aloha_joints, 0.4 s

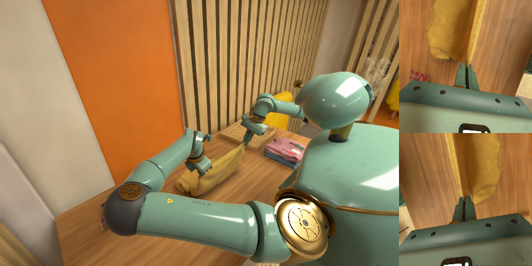R joints 86 48 -60 121 -130 109 -58, 483 -149 968, 19 31 -93, 98 1 21, 4. L joints 126 50 -108 121 -101 73 -44, 483 145 966, 19 -31 -93, -98 0 -20, 4. Torso joints 230. Base. Camera 37 504 1477, 67 -55 -50, -66 -75 -6
[2.195, 0.873, -1.883, 2.104, -1.769, 1.272, -0.763, 0.04, 1.502, 0.836, -1.043, 2.110, -2.272, 1.901, -1.016, 0.03, 0.230, 0.000, 0.000, 0.000]

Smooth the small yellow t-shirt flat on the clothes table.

[2.145, 0.873, -1.974, 2.261, -1.910, 1.230, -0.567, 0.01, 1.391, 0.875, -1.114, 2.260, -2.355, 1.878, -0.893, 0.02, 0.229, 0.000, 0.000, 0.000]
